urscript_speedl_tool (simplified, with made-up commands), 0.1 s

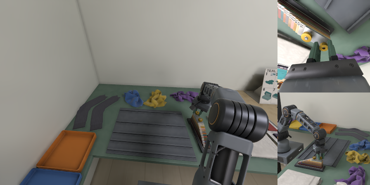R 392 517 478, 0 100 0, -68 1 73, 24. Base. Camera 628, 0 59 80, 100 0 0

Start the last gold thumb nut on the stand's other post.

speedl(in_tool([-0.001, -0.001, 0.008, -0.02, -0.03, -0.12]), a=5)
rq_move(211)
set_base([0.000, 0.000, 0.00])
